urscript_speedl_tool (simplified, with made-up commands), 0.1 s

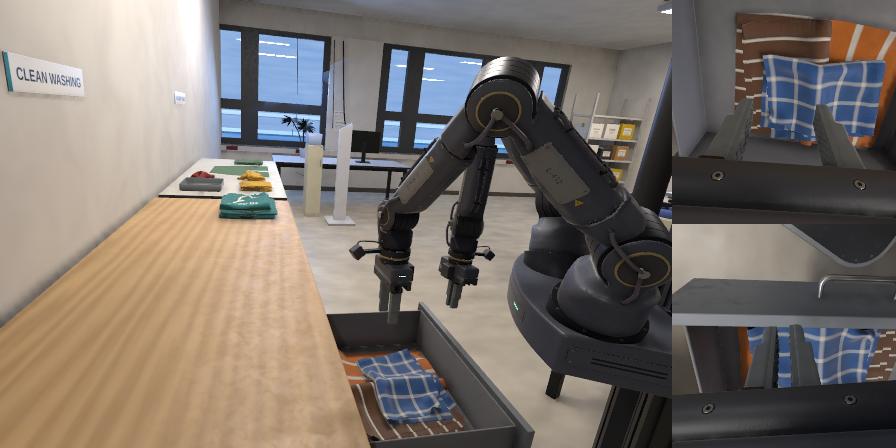R 360 479 948, -4 100 -5, 32 -4 -95, 9. L 146 413 752, 1 100 -5, -21 6 98, 50. Base. Camera 1318, 2 28 96, 100 -7 0

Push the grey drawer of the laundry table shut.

right: speedl(in_tool([0.029, 0.036, 0.064, 0.08, 0.05, -0.21]), a=5)
right: rq_move(233)
left: speedl(in_tool([0.004, -0.176, -0.016, -0.07, 0.00, 0.02]), a=5)
left: rq_move(140)
set_base([0.000, 0.000, 0.00])
